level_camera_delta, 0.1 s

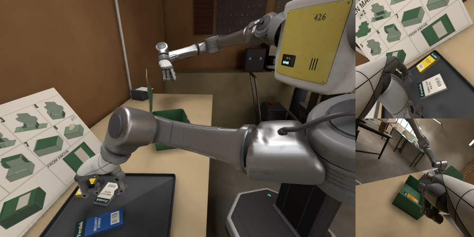R -52 241 947, 5 97 -24, 17 -24 -96, 0, tips 30 105 101, 29 155 105, 5 37 83, -10 34 77. L -210 366 329, 0 100 -1, 100 0 -4, 33, tips 14 -17 125, 16 -86 128, 6 -47 81, -11 -44 71. Camera 1263, -2 43 90, 100 4 0

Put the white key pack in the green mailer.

R500500500500500500501t500500500i500500500m500500501r500500500 L494502517501511500497t501498498i500504496m500500501r500500500
